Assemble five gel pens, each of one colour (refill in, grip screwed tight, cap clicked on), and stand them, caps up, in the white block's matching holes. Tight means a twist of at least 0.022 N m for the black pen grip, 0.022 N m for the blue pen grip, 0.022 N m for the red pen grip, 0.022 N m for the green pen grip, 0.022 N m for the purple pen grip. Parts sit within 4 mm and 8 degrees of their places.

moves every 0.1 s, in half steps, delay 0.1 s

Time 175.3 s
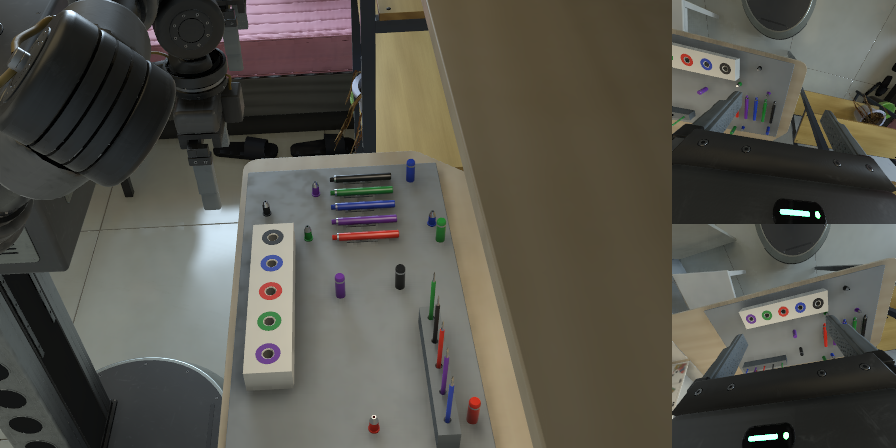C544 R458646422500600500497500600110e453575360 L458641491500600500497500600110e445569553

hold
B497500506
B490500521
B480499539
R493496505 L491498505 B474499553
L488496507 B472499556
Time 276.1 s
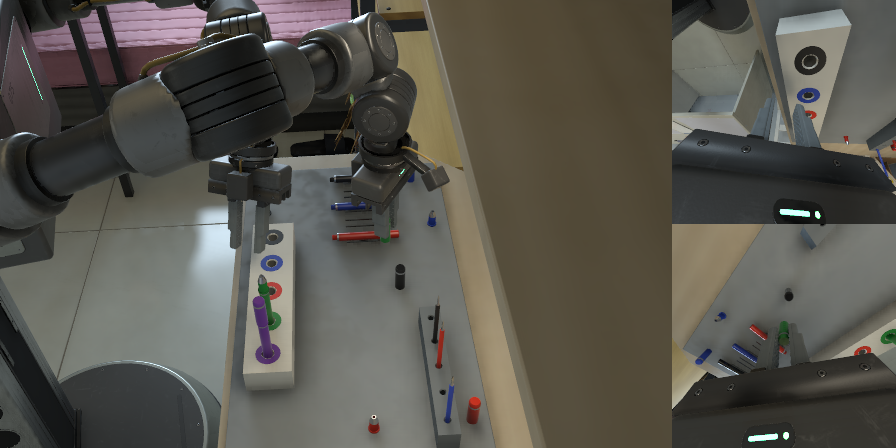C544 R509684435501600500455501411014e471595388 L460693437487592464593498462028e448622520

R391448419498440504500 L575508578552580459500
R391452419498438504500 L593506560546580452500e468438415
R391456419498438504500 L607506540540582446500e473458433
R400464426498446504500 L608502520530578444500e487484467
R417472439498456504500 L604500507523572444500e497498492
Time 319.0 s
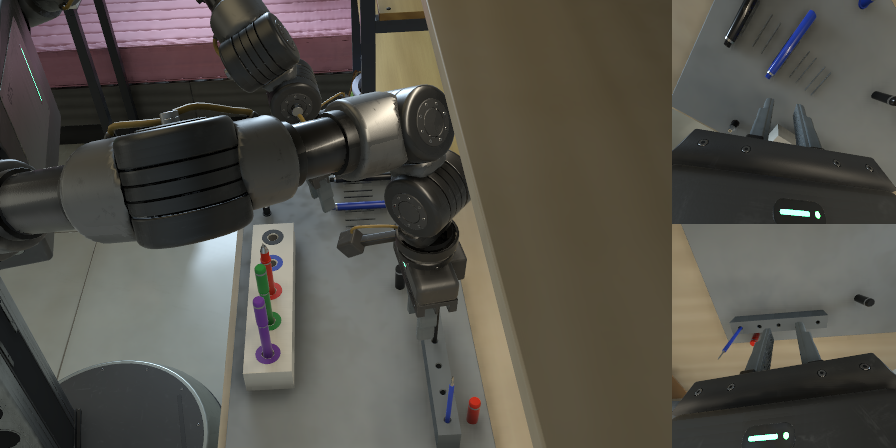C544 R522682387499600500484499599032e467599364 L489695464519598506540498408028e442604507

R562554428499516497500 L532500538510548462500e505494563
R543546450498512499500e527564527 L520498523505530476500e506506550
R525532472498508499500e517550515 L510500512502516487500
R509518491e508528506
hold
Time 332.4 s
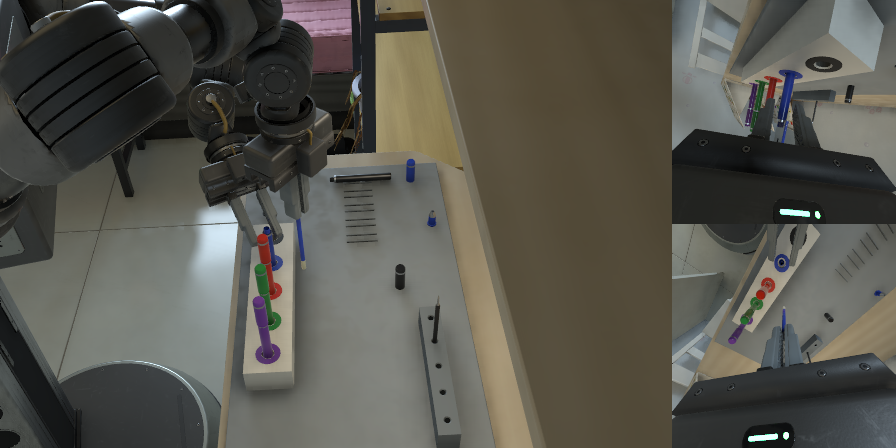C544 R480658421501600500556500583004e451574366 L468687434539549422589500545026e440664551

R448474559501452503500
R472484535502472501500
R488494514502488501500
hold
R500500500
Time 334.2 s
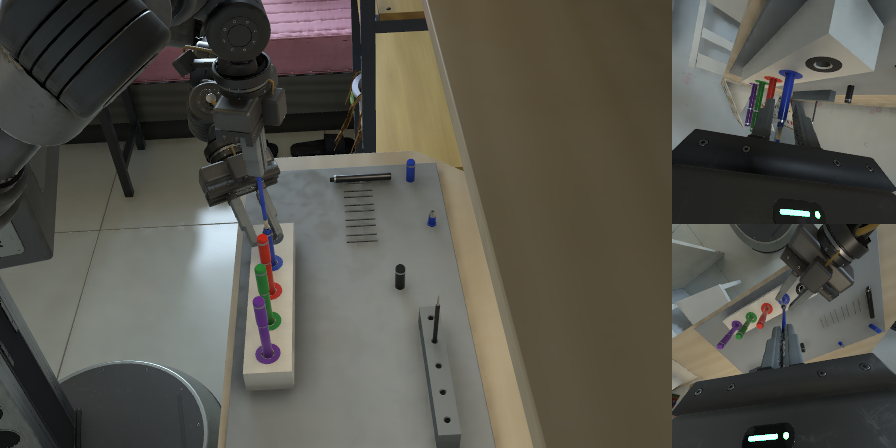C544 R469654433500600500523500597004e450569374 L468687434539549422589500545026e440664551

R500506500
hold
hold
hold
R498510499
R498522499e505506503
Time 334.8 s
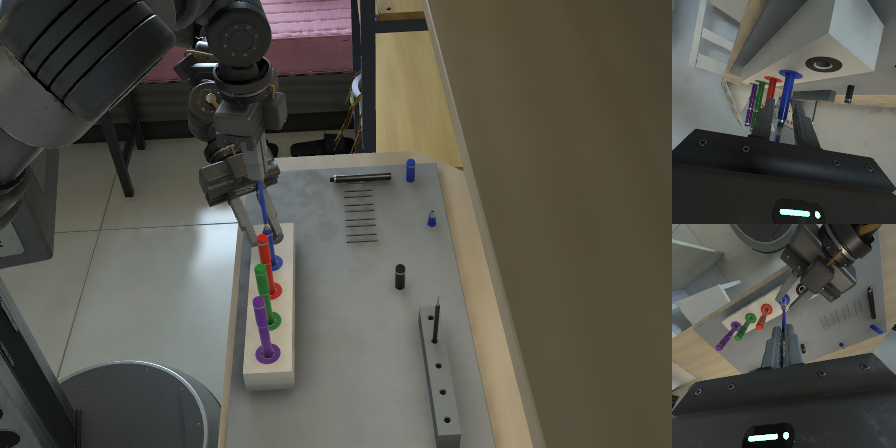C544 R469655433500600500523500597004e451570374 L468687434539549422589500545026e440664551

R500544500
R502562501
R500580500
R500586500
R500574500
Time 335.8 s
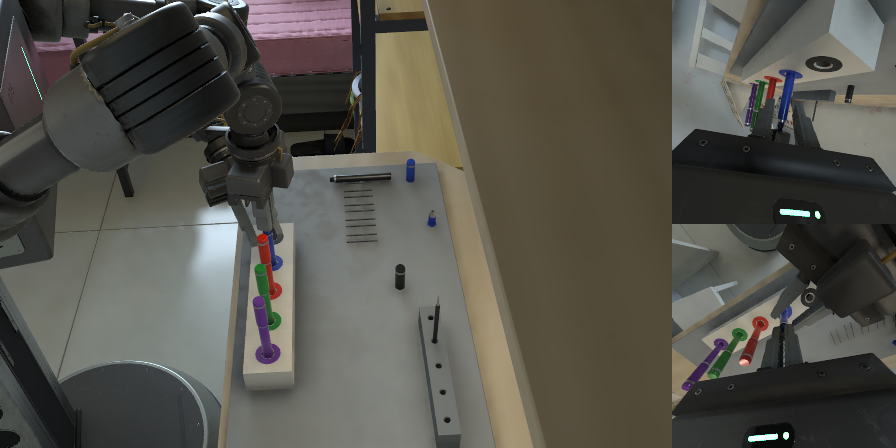C544 R469679433500600500523500597004e462582378 L468687434539549422589500545026e440664551

hold
hold
hold
R500500500500500500517 L500502500
R502500501 L500504500
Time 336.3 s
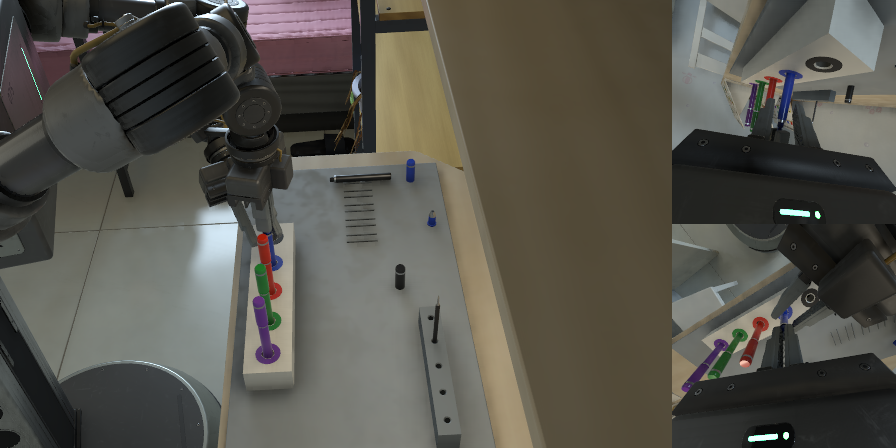C544 R469679433500600500523500597004e462582378 L468687434539549422589500545026e440664551

R512502499500502500500 L501506498
R527504495501508503500 L501508498
R557510493502518505500 L501508498
R588516494503526508508 L501506498
R614524499504534511500 L501504498
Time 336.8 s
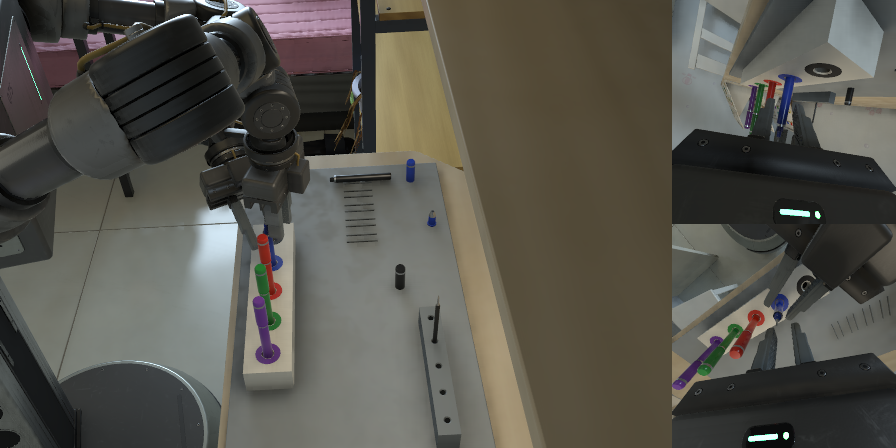C544 R476681433498600501531500595027e463584377 L468689433539549422589500545026e440665550

R627528509504540511500 L500502500498500499500
R632530527506542510500
R630530544507542508500
R623530563507542508500
R614530576507542508500
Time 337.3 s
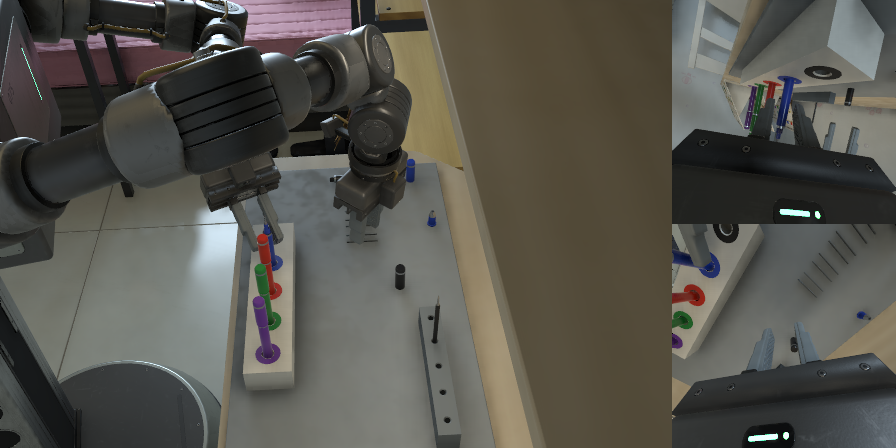C544 R507687438489599508560500580029e471596386 L468689433540548422589500545026e439666551

R603528593510542507500
R591528601510540507500e504574645
R571522591509532504500e495576632
R552514575505524503500e488572610
R528506547504516500500e491550563
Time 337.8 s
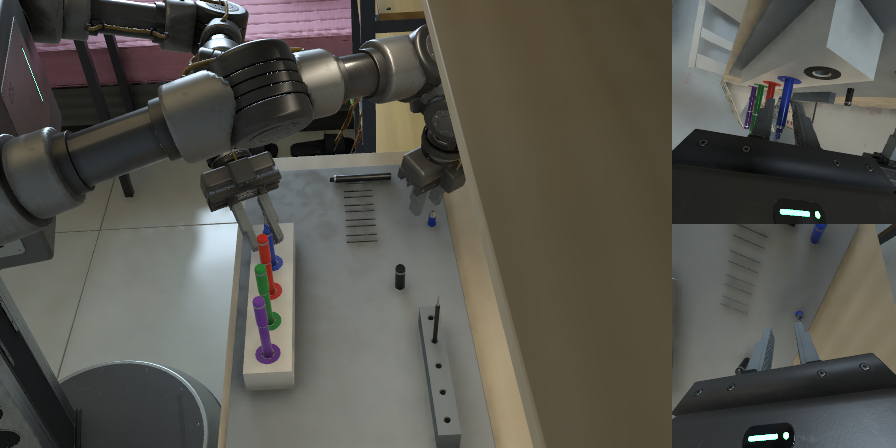C544 R529694458486597519582501557029e475614419 L468689434540548422589500545026e439666550

R513504524e495524529
hold
hold
L500500500
hold
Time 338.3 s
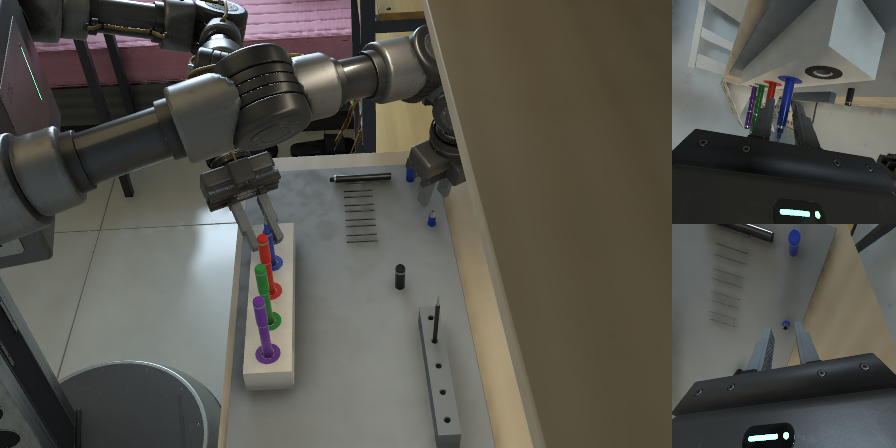C544 R531695463487597521585500553029e474621427 L468689433540548422589500545026e439666551

hold
hold
R500510500
R500524500
R500544500
R500554500
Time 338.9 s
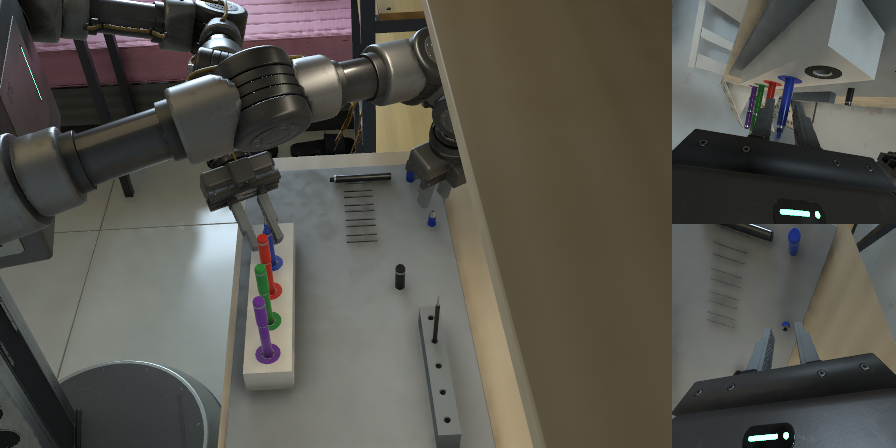C544 R531696463487597521585500553029e474622427 L468689433540548422589500545026e439666551

R500552500
R500538500500500500470
R500522500
hold
R500502500
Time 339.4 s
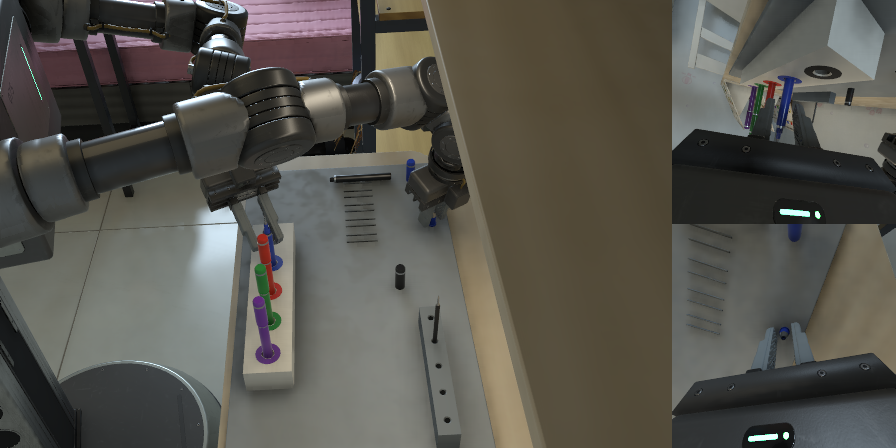C544 R531707463487597520585500553014e475629427 L468689433540548422589500545026e439666551

hold
hold
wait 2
R498496499
R491488496
R473472487500502500500
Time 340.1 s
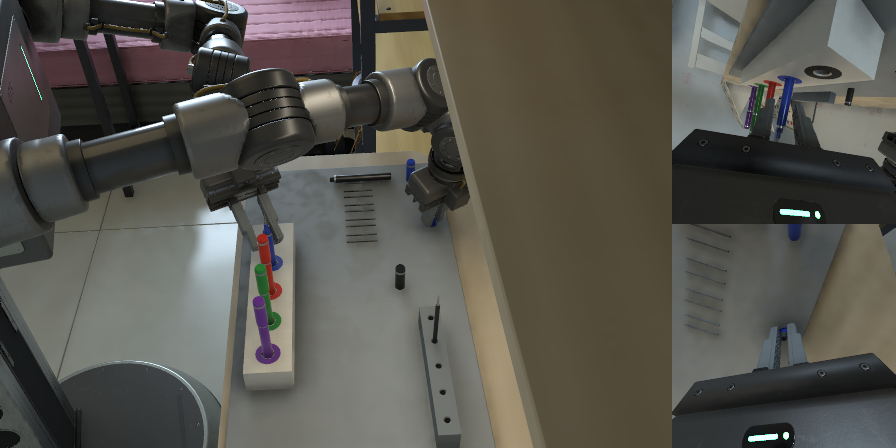C544 R531707463487597520585500553011e475629427 L468689433540548422589500545026e439666551

R451456478
R424440465e514422377
R406430456e507432360
R395424450e495436357
R390424448499498502500
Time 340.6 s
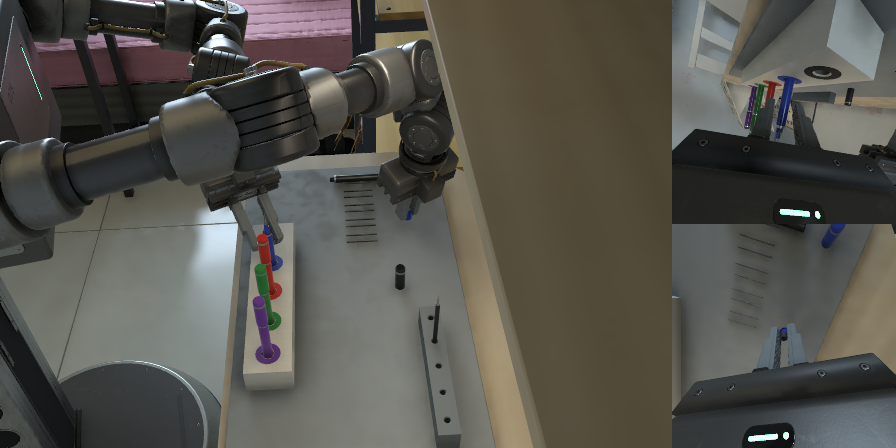C544 R518696457488597521586499552011e477613404 L468689433539548422589500545026e439666551

R385424448
R384424449
R387424449
R388426447
R392434449
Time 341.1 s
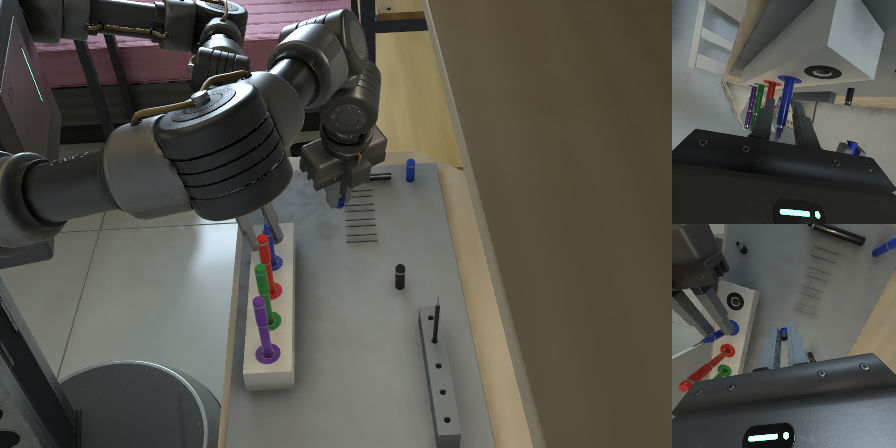C544 R492678445489597521585499552011e471600376 L468689433539548422589500545026e439666551

R396448453
R416480463
R440516473
R467544486e503520481
R487554496e510524494
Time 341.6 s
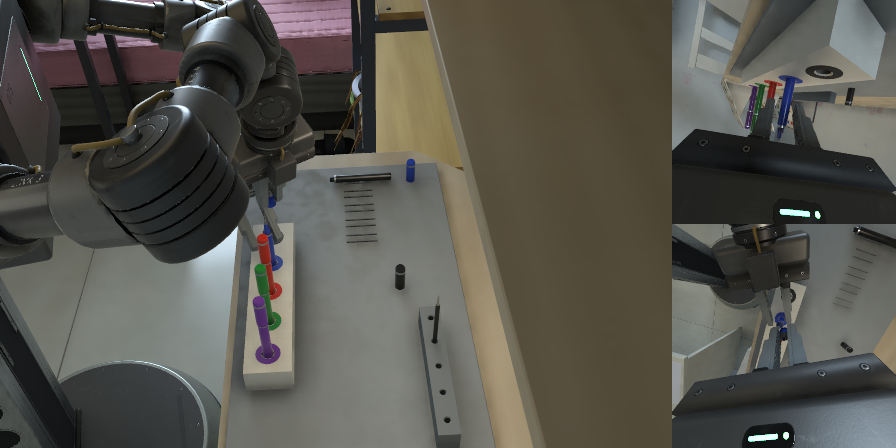C544 R470669435489597520585499553011e464597360 L468689433540548422589500545026e439666551

R498540499
R500524500
hold
hold
hold
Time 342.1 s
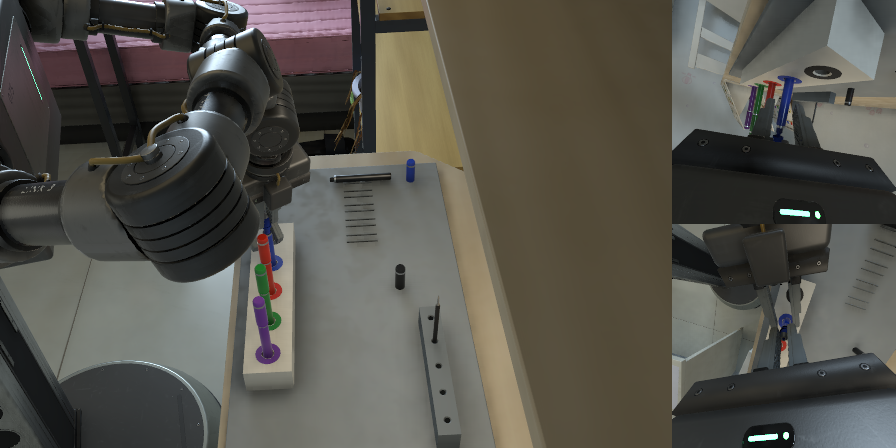C544 R468677434487597520585500553011e466601359 L468689433540548422589500545026e439666550

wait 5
R499502502
R499504502
R499508502
R498508499502500501500
R498510499
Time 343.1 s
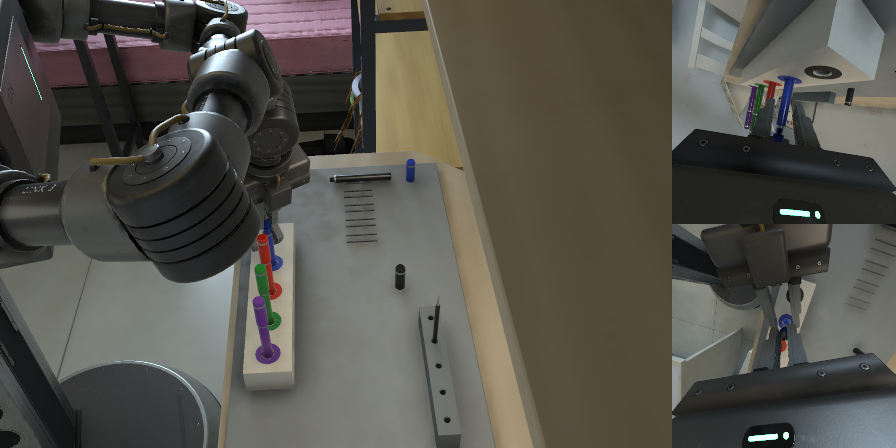C544 R468678434487597520585500552011e466601360 L468689433540548422589500545026e439666551

R500510500
R500510500
hold
R500500500
hold
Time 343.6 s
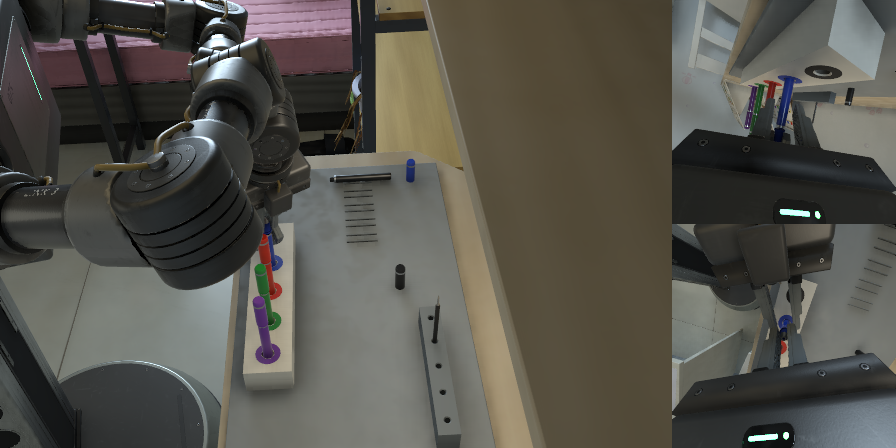C544 R468680434487597521585500553011e466603359 L468689433540548422589500545026e439666550

R500500500
hold
hold
hold
R500500500500500500515
hold
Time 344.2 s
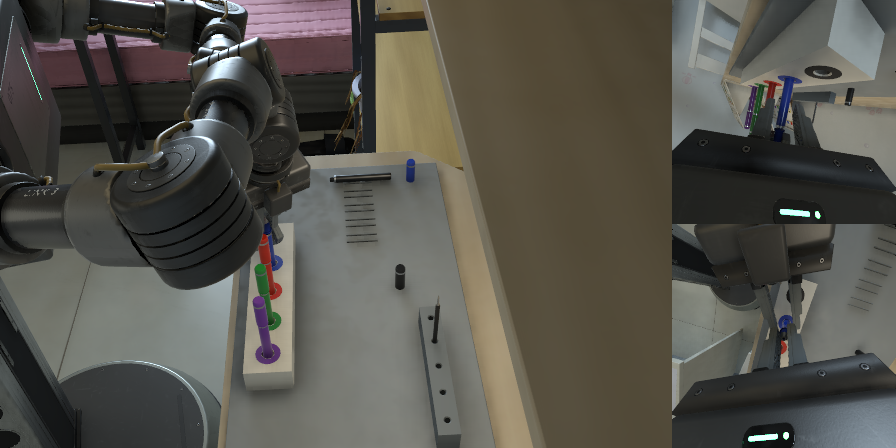C544 R468680434487597521585500552011e466603359 L468689433540548422589500545026e439666550

hold
hold
R500498500500498500500
R500496500498492499500
R500492500496480496500
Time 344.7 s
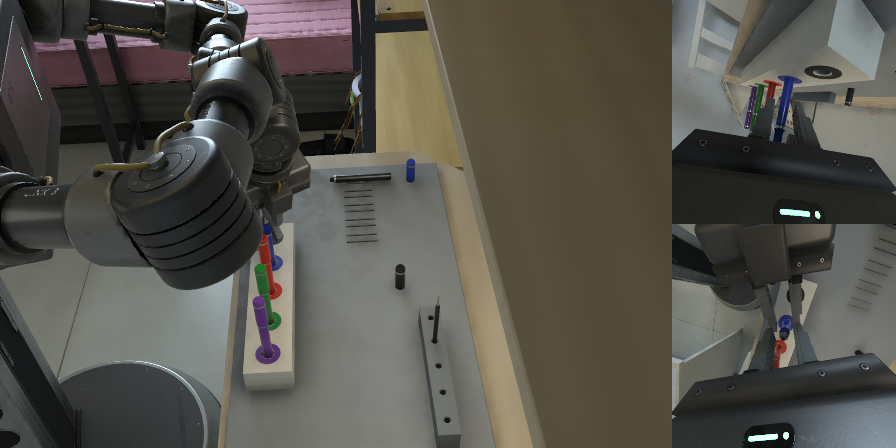C544 R468680434487597521585500553026e466603359 L468689433540548422589500545026e439666550

R498486499491460491500
R498478499487438485500e498452548
R501470498483422480500e488426561
R503466499485416477500e480424559
R501472498487430480500e481444542
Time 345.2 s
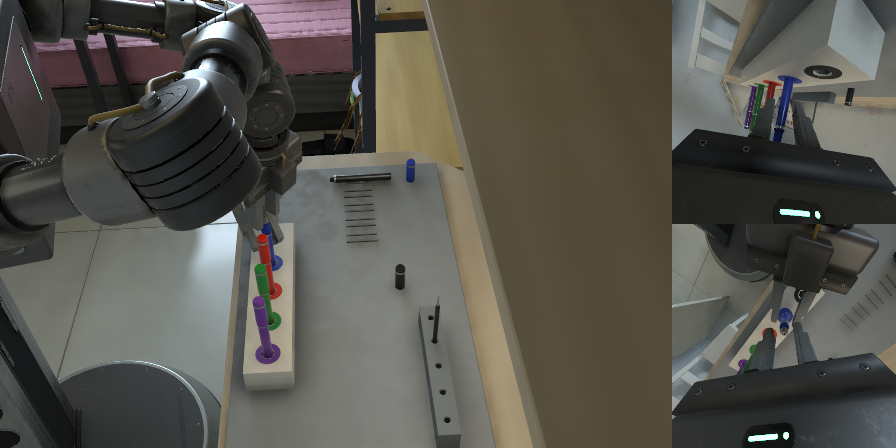C544 R469675434492599506553499585026e466594368 L468689433540548422589500545026e439666550

R501480498492448485500e488466525
R501490498495472491500
R503496499499486497500
hold
R500498500500500500500
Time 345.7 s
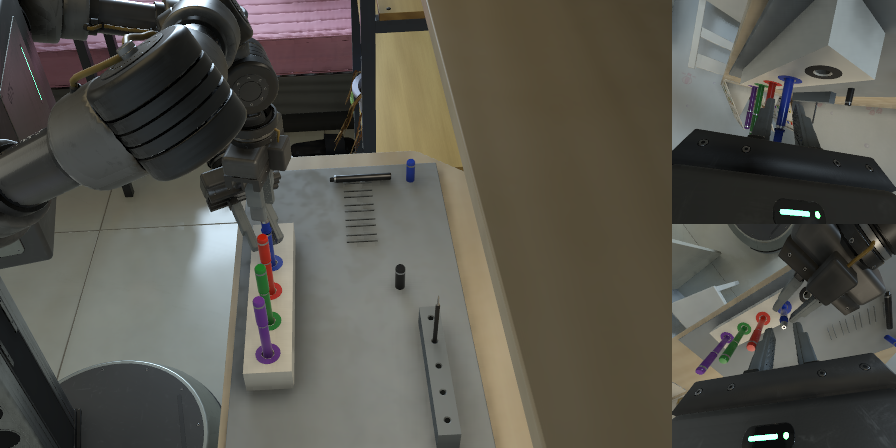C544 R469671433500600500523500597026e463585374 L468689433540548422589500545026e439666550

hold
hold
hold
R500506500
R498514499
R498528499
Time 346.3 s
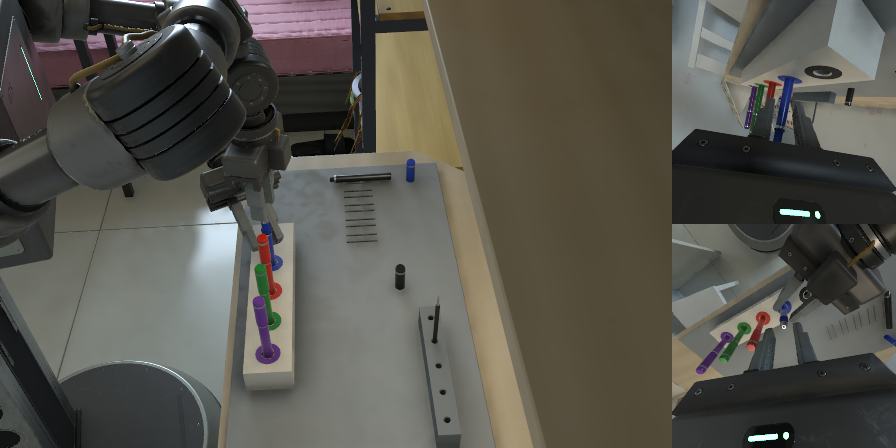C544 R469672433500600500523500597026e463585374 L468689433540548422589500545026e439666550

R498538499
R500536500
R499528502501500498474
R499516502
hold
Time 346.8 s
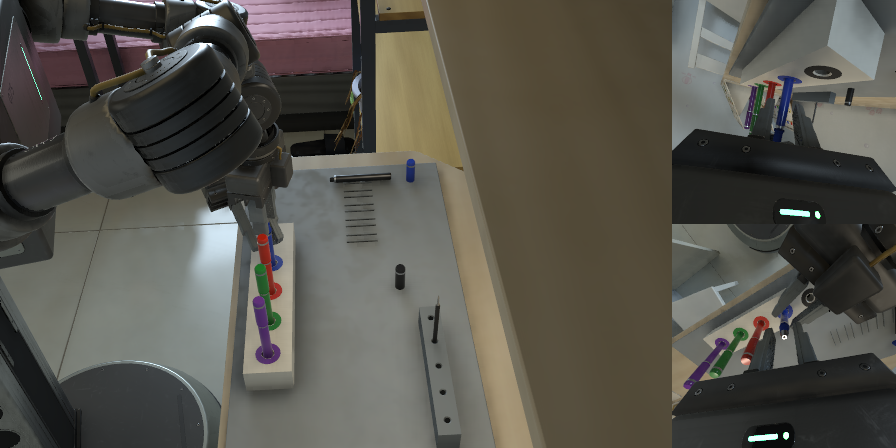C544 R469679433500600500523500597026e466590375 L468689433540548422589500545026e439666550

R500502500
hold
hold
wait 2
R498502499500516500500 L500500500500500500474
R498502499500538500500
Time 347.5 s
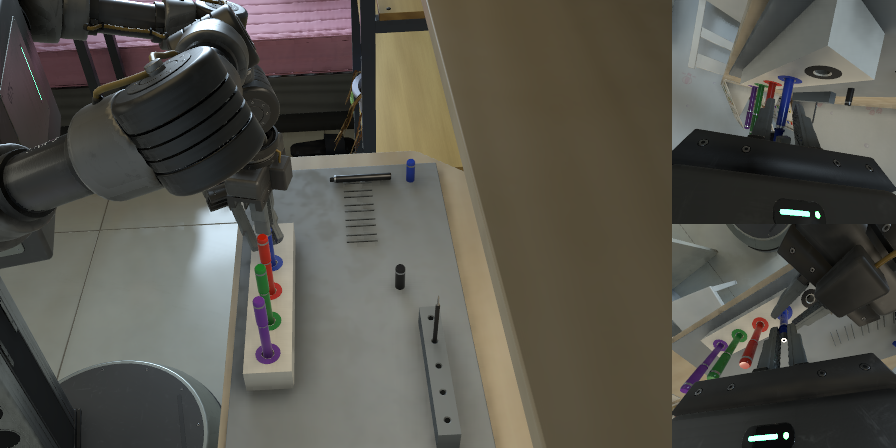C544 R468680433501600500523499597011e466591375 L468689433540548422589500545026e439666550

R500502500499572502500e500498500
R500502500499600502500
R500502500499622502500
R500502500500630500500
R500502500500630500500e502504501
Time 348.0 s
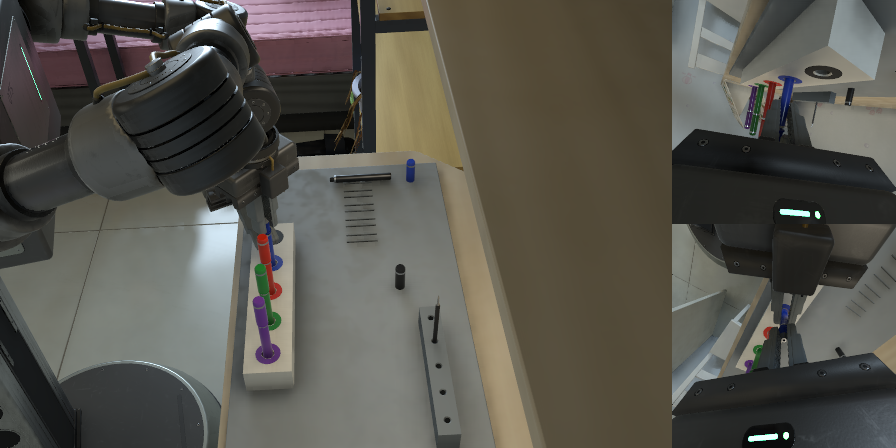C544 R468680433500600500576500565011e467591375 L468689433540548422589500545012e439666550

R500502500500632500500
R500502500500634500500e499498502
R500502500500634500500e492484507
R498502499500632500500
R498502499500632500500e496492503
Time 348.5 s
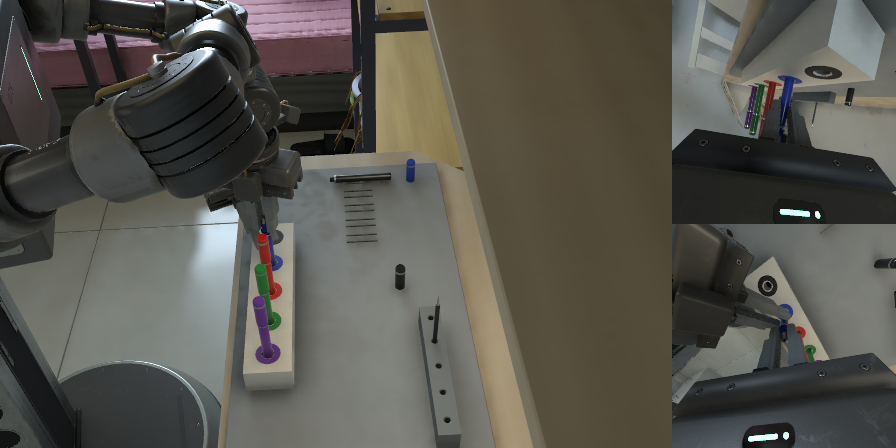C544 R469680433500600500592500461011e466591375 L468689433539548422589500545011e439666551

R498502499499632502500
R500502500499630502500
R498502499499630502500e502504501
R498502499500632500500
R498502499500634500500
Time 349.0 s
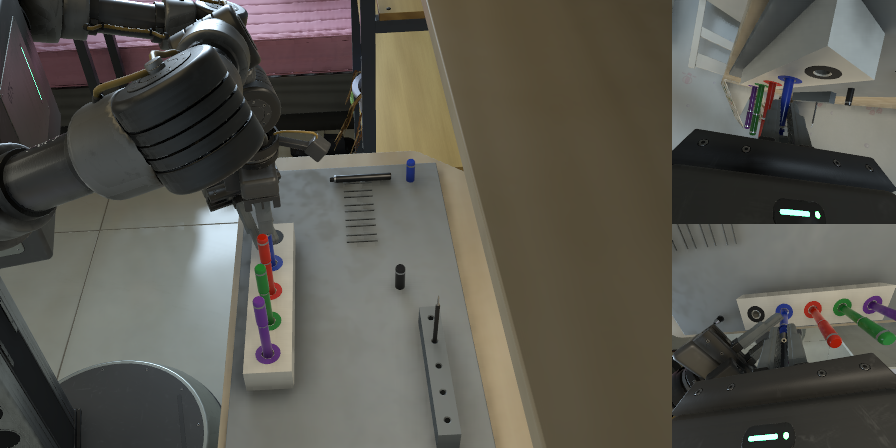C544 R469680433500600500507500400011e466590375 L468689433539548422589500545011e439666551

R498502499499634502500
R500502500501630503500e502506501
R500502500501630503500
R498502499500632500500
R498502499500630500500e502502501
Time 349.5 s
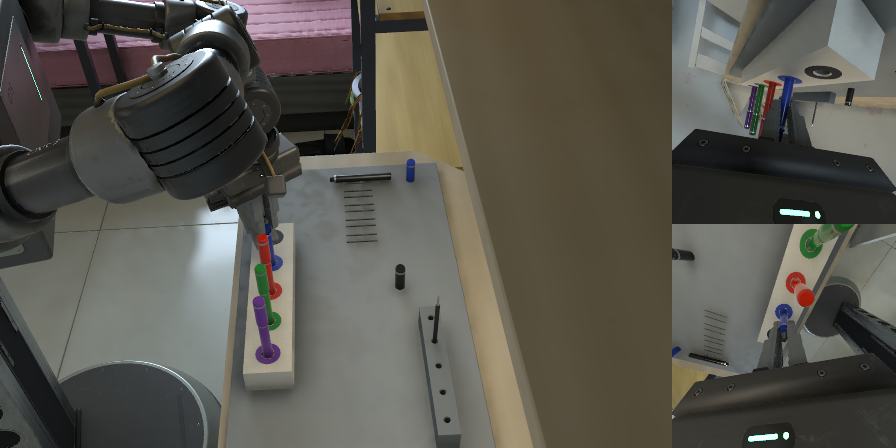C544 R469680433500600501413500450011e467592374 L468689433539548422589500545011e439666551

R500502500499630502500
R500502500501632503500
R499502502500628500500e496492503
R500502500500614500500e490480506
R500502500500576500500
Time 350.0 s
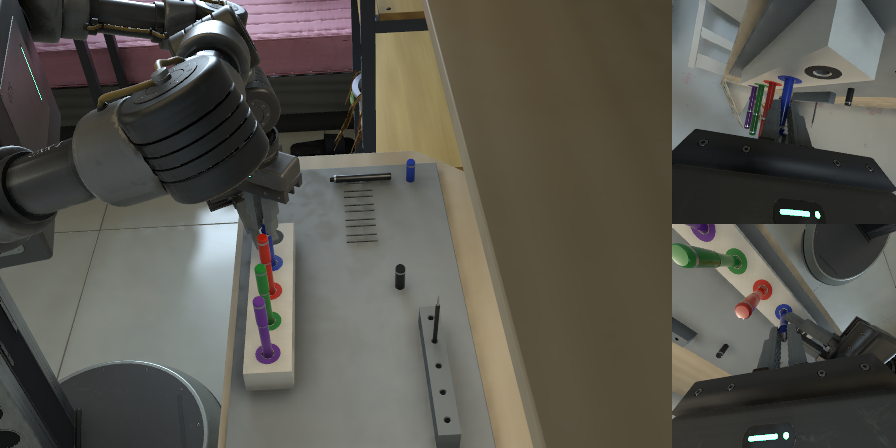C544 R469680433500600500416500554011e467592374 L468689433539548422589500545011e439666551

R500502500500532500515
R500502500500472500513
R500502500500424500500e497496501
R500502500500388500500
R499498502500374500500
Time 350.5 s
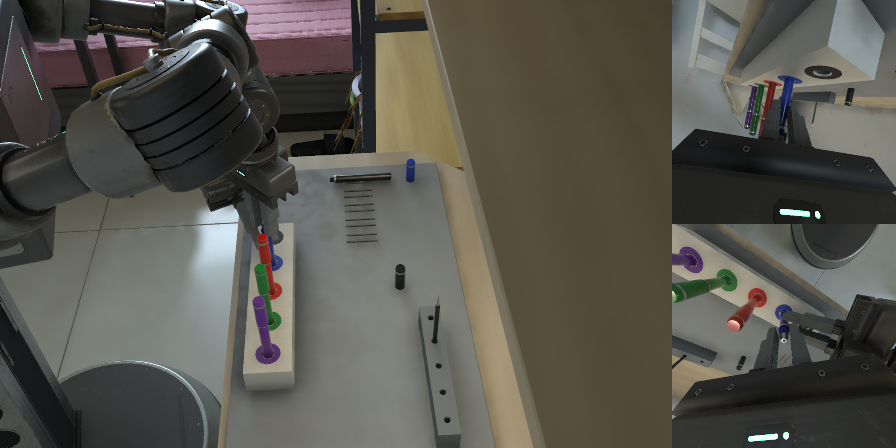C544 R468680433500600500423500563024e466590375 L468689433539548422589500545011e439666551

R499498502500370500500e497494501
R500500500500370500500
R500500500500370500500
R500500500500370500500e496494503
R500500500500368500500
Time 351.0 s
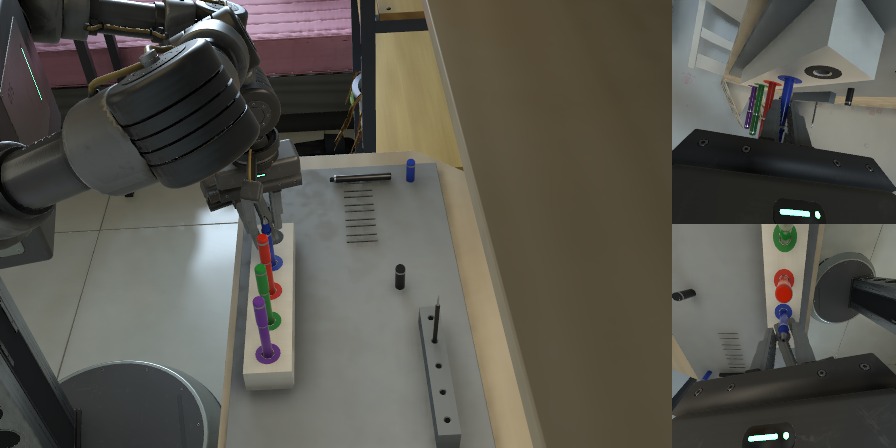C544 R468680433500600501408500461024e465589375 L468689433540548422589500545011e439666550

R500500500501368498500
R500498500501368498500e496494503
R500498500500370500500
R500500500500368500500
R498500499500370500500e498494504
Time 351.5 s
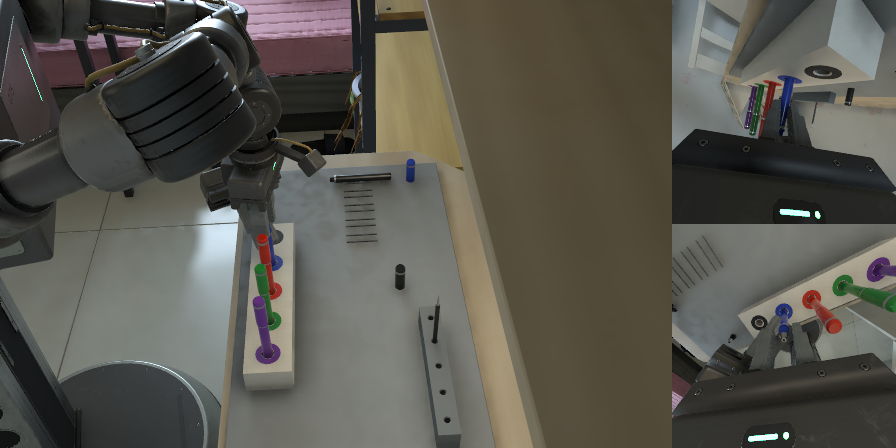C544 R468680433500600500494500400024e465587376 L468689433540548422589500545011e439666550

R500500500501368498500
R500500500501368498500
R500500500500368500500e496494503
R500500500500368500500
R500498500500368500500
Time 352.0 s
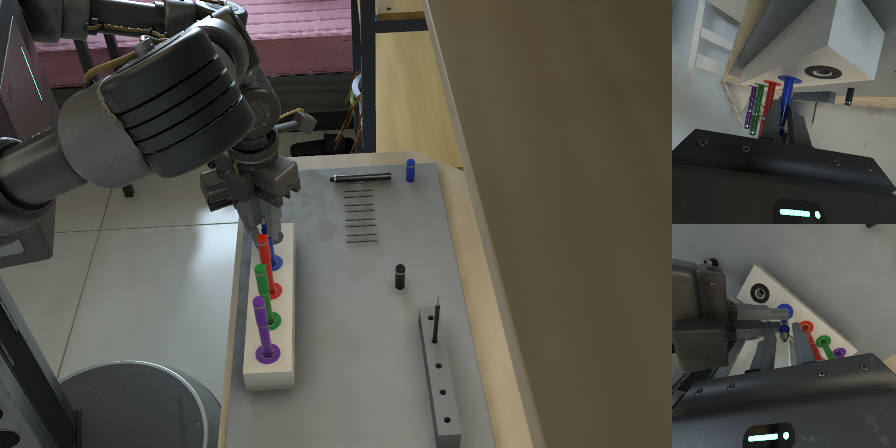C544 R468680433500600500586500449024e464587376 L468689433540548422589500545011e439666551

R498500499500368500500e497494501
R500500500500370500500
R500500500500370500500
R500500500500382500500e496494500
R500500500500402500500
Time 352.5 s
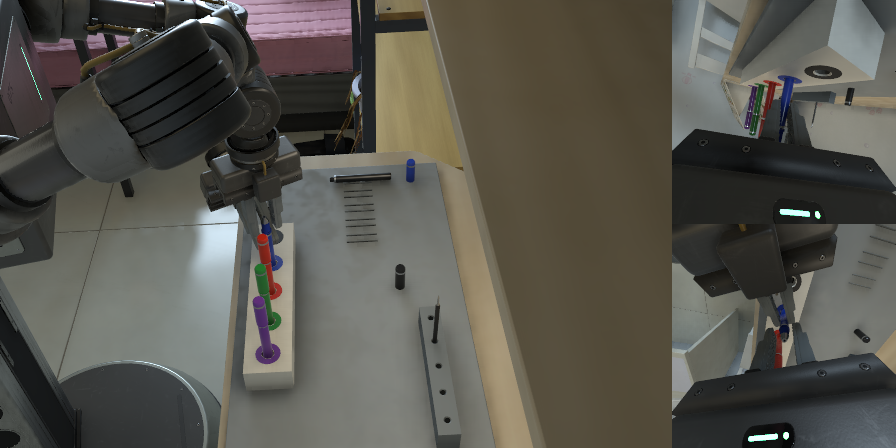C544 R468680433500600500584500555024e464585377 L468689433540548422589500545011e439666551

R500500500500440500500
R500500500500486500476
R500500500500540500500
R500500500500582500500
R500500500500610500500e501500498
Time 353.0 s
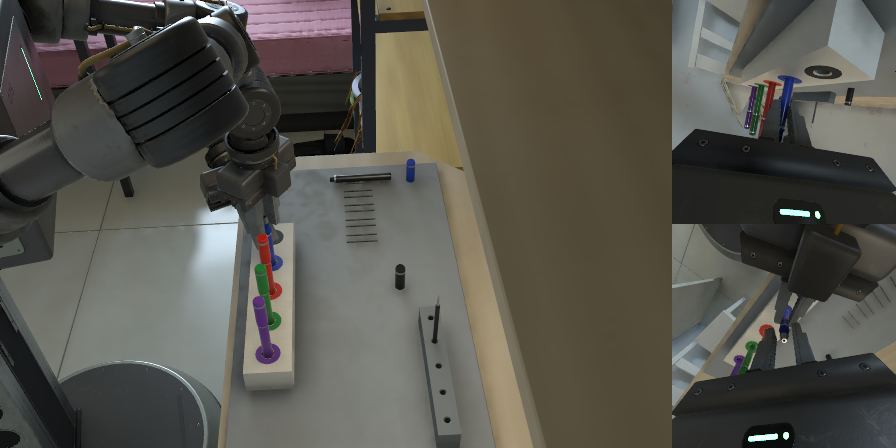C544 R468680433500600500560500580016e463585377 L468689433540548422589500545011e439666550

R500500500500624500500
R500500500500630500500
R500500500500634500500e502502496
R500500500500632500500
R498500499500630500500
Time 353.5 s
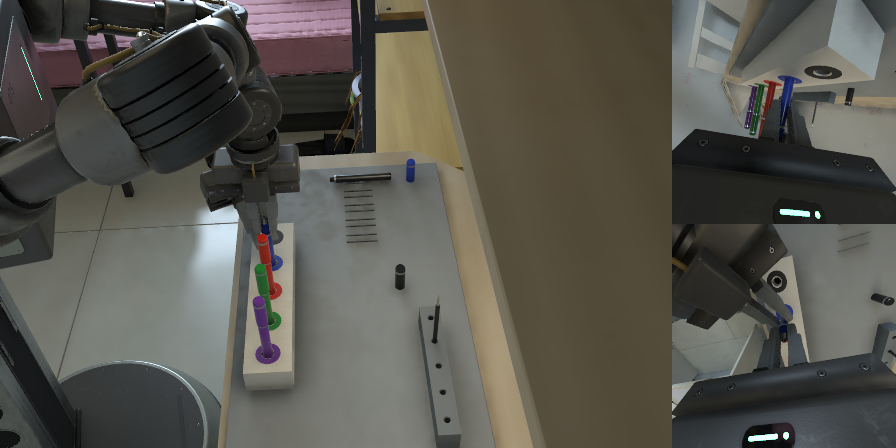C544 R469680433500600500600500491011e464586376 L468689433539548422589500545011e439666551

R498500499500632500500
R500500500500632500500e500502500
R500500500500632500500
R500500500500630500500
R500500500499630502500e503504499
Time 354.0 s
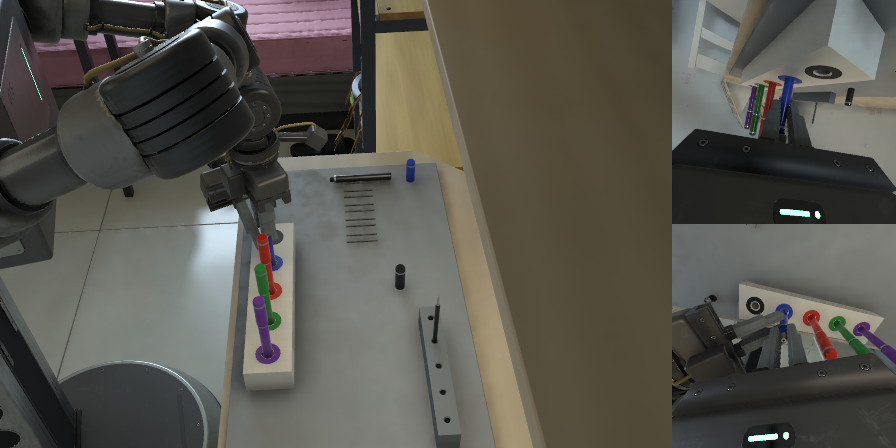C544 R468680433500600500537500407011e464587376 L468689433539549422589500545011e439666550

R500500500499632502500
R500500500500632500500
R500500500500630500500e503504499
R500500500499630502500
R500500500499632502500
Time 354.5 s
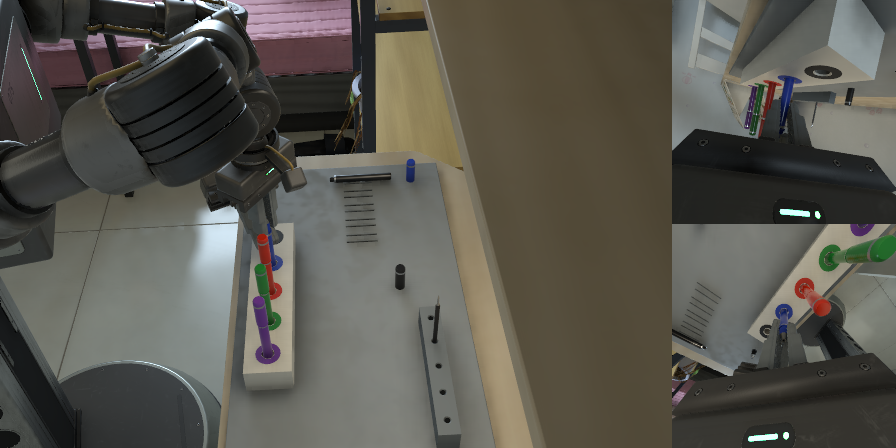C544 R468680433500600501434501425011e465589375 L468689433540548422589500545011e439666550

R498500499500632500500e500502500
R498500499500632500500
R498500499499632502500
R500500500499628502500e502504501 L500500500
R500500500499618502500
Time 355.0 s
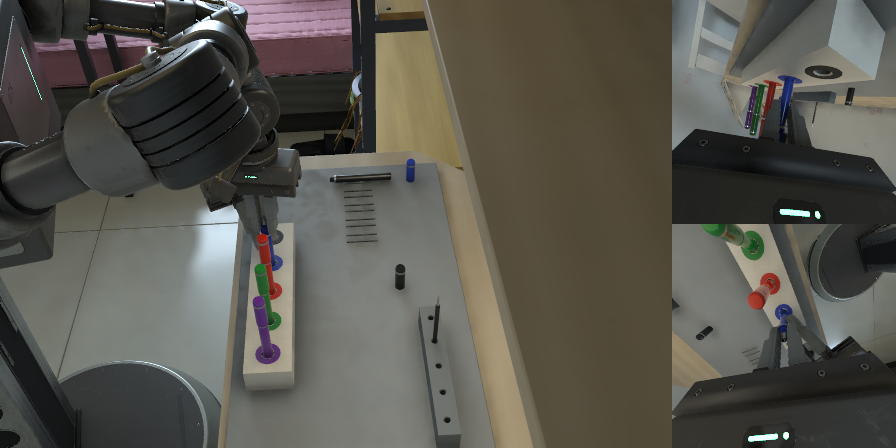C544 R468680433501600500404500526011e466590375 L468689433540548422589500545011e439666550

R498500499500600500500
R498500499500568500500
R498500499500538500500
hold
hold
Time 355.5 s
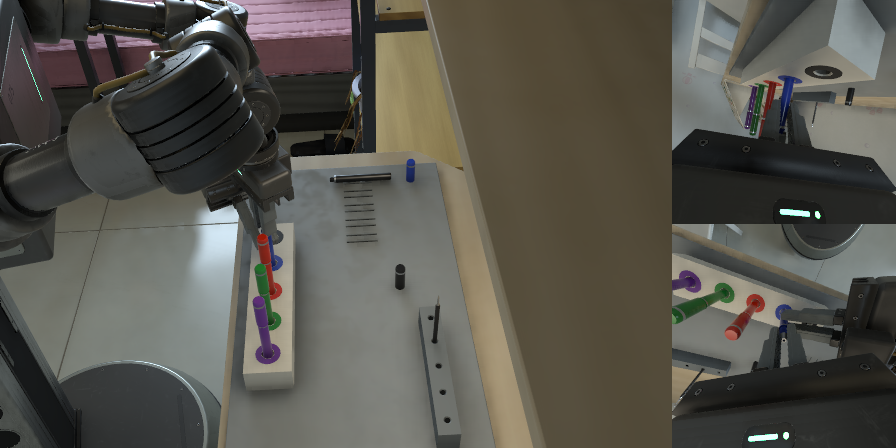C544 R469680433501600500445500584011e466591375 L468689433539548422589500545011e439666550

hold
R500500500500496500515
R500500500500488500513
R500500500500460500500e497494501
R500500500500430500500
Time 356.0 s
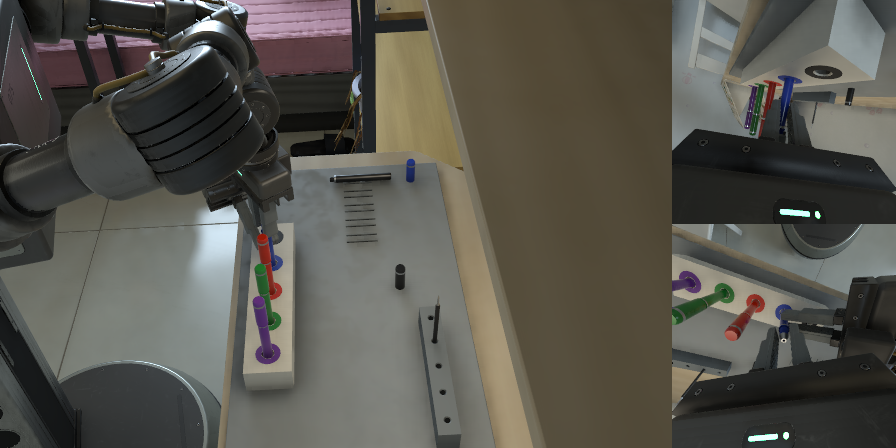C544 R468681433501600500442500581023e466591375 L468689433539548422589500545011e439666550

R499498502500400500500
R499498502500382500500e497494501
R500500500500370500500
R500500500500370500500
R500500500500368500500e496494503
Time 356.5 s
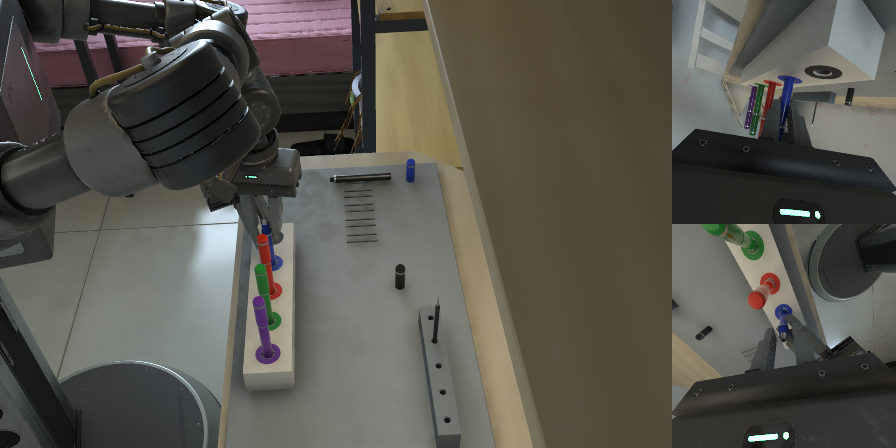C544 R468680433500600501400500504024e466589375 L468689433540548422589500545011e439666550

R500500500500368500500
R500500500500368500500
R497500501500368500500e498494504
R500500500501370498500
R500498500501368498500
